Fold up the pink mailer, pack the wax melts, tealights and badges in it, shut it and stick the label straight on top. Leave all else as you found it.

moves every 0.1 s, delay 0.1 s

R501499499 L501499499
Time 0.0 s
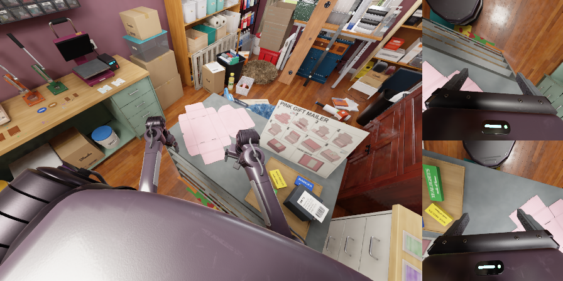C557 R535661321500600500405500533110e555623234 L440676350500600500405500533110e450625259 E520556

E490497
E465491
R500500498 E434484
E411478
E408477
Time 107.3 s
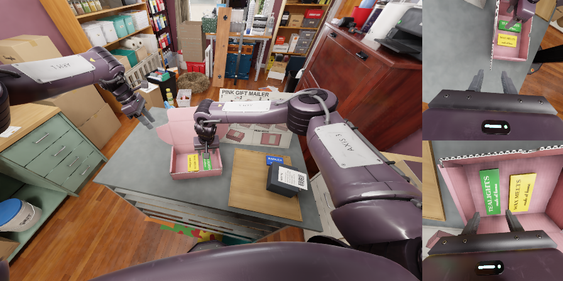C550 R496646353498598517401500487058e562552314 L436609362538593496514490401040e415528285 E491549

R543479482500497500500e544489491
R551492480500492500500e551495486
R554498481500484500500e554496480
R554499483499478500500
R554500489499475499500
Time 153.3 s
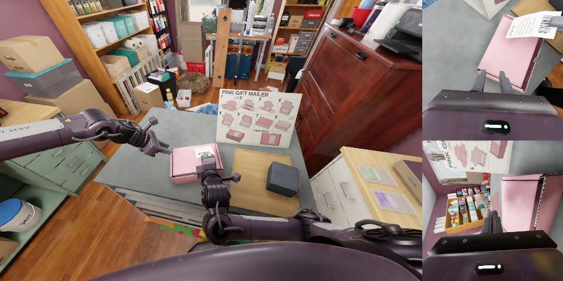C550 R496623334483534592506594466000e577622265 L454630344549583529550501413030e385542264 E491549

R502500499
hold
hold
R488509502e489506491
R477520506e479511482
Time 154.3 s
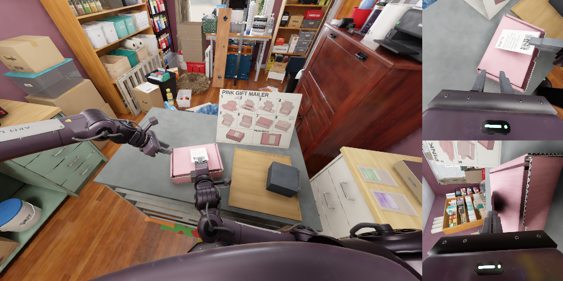C550 R489636335483534592506594466000e572626254 L454630344549583529550501413030e385542264 E491549

R502510496
R501507497
R501504498
hold
hold
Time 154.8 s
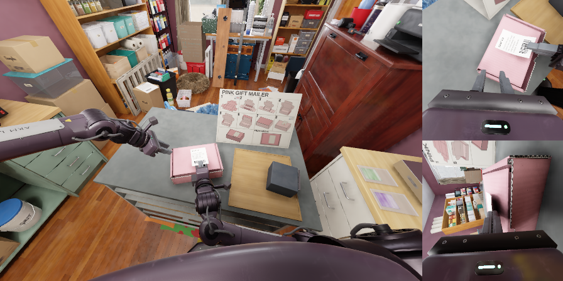C550 R489641334483534592506594467000e573626252 L454630344549583529550501413030e385542264 E491549

R501500499
hold
L505500500
L524504504
L544509507501500500500
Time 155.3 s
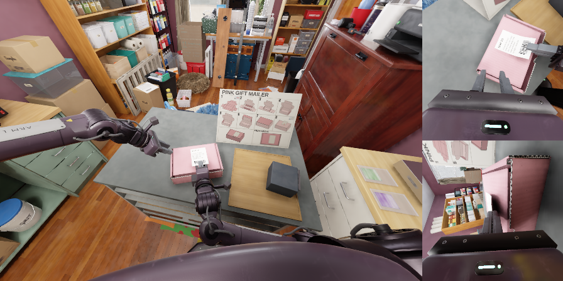C550 R489641335483534592506594466000e573626252 L456630345549582529550501414030e386542264 E491549

L553512508e528506533
L554511509501499500500e530508532
L552514508502499499500e531510529
L546517507e531513526
L528515503e520514516
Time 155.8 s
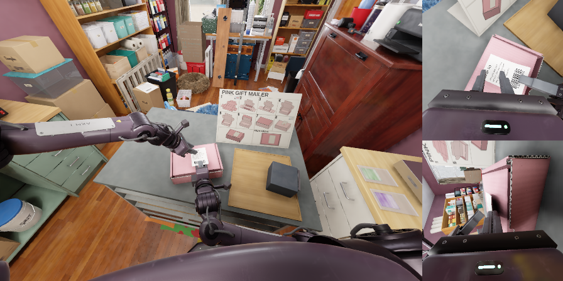C550 R489641334483534592506594466000e573626252 L484638350549582530551502414030e400546280 E491549

L509512500e508511506
L499510499e502506502
R500498498500500500514 L498506499
R500498498500500500510
L499506499
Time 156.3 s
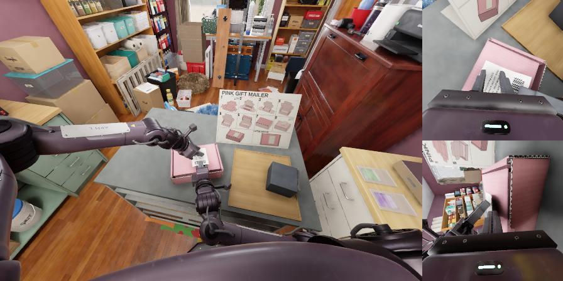C550 R489642335483535592507594466000e573626252 L489643351550581531551502414030e405551285 E491549

hold
hold
R501499499
R501498498
R503497485e502504490
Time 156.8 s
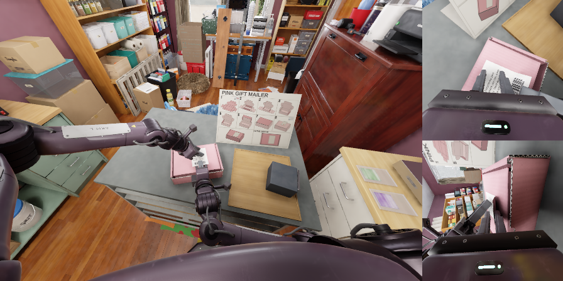C550 R489641334483534592507594466010e573626252 L489644351549581531551502414030e405551285 E491549

R506497471499498501500e507504475
R509500466494493502500e524497476
R510506469489488503500
R508518482487485504500
R505526495487486504500 L500503498
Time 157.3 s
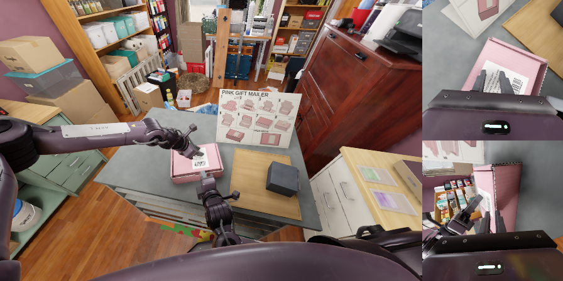C550 R493642320469544584508590456010e583624244 L489643352549581532551503414030e405551285 E491549

R502521503491491503500 L501503492
R499511507 L502504485
L503504476
R499502502 L504504470
L504504470
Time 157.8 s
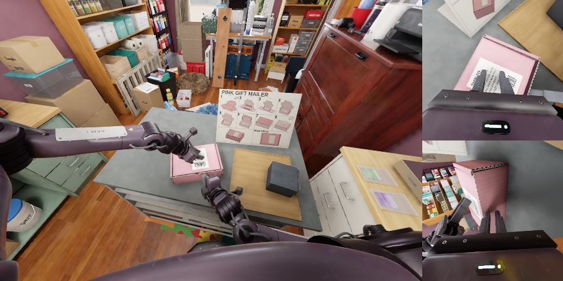C550 R493650321459551575511585448010e596617247 L490643345549581532551503414029e403551283 E491549

R500500501 L504504474
L503504480
L502504485
L501503491499501501500
hold
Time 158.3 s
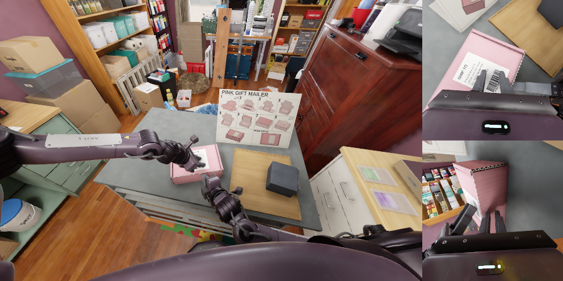C550 R493650321459551575511585448010e596617248 L491643336549581532551503414029e399551281 E491549

hold
hold
R502497495 L500495497
R506493491500500499540 L498486496499500501531
R513482494497497498540 L487473496500500500500e489482489
R519473500493494498540 L475468494
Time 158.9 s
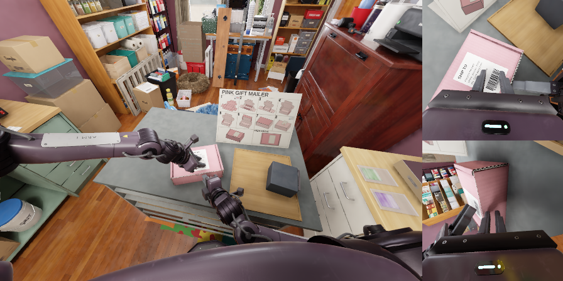C550 R495649319459552575512585448010e597617246 L491641335549581531551503414030e399549280 E491549

R521474504493494498540e537466516 L471473493
R522480506494495498529e534464516 L471482493
R522482507494496499500e528466513 L471486494
R522484506493495498500 L470488493
R523484505493495498500 L469489492
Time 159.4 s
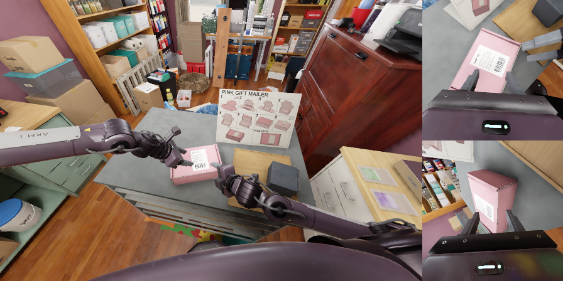C550 R506636322455561564520578440060e615600254 L476628332549581531551503414060e387541267 E491549

R525483506493495498500 L466489491
R529480508492494497500 L461487490
R533478509491493497500 L457486489
R534477509491493497500 L456486489
R528480507492495498500 L463488491
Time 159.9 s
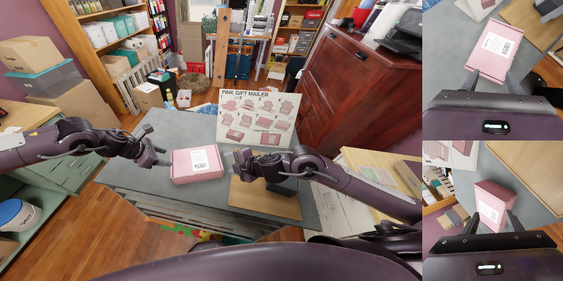C550 R521626326452572550530568433060e624582260 L455621327549581532551503414060e377542248 E491549

R515489503495497499500 L481493495e497499488
hold
L501500500
hold
hold
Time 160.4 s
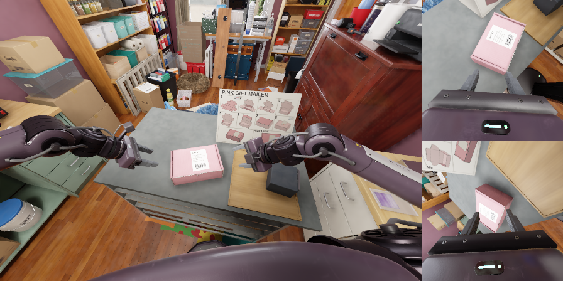C550 R528621329451576542536562430060e626575261 L445618325549581531551502414060e374543240 E491549

hold
L500499498
hold
L500499499
hold
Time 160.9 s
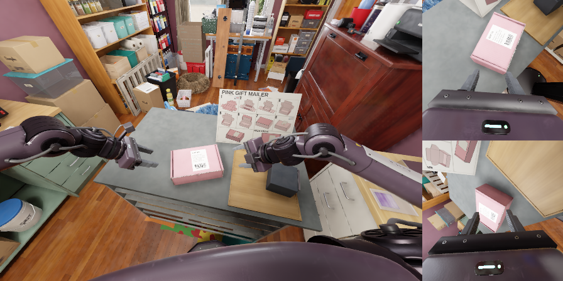C550 R528621329451576542536562430060e626575261 L445618325549581531551502414060e374543240 E491549

hold
hold
hold
hold
hold
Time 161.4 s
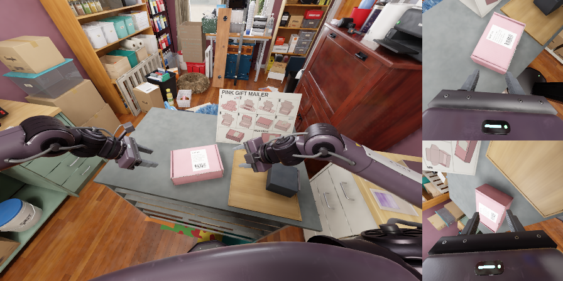C550 R528621329451576542536562430060e626575261 L445618325549581531551502414060e374543240 E491549

hold
hold
hold
hold
hold
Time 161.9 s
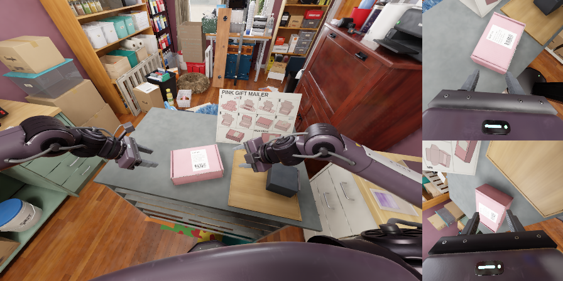C550 R528621329451576542536562430060e626575261 L445618325549581531551502414060e374543240 E491549

done
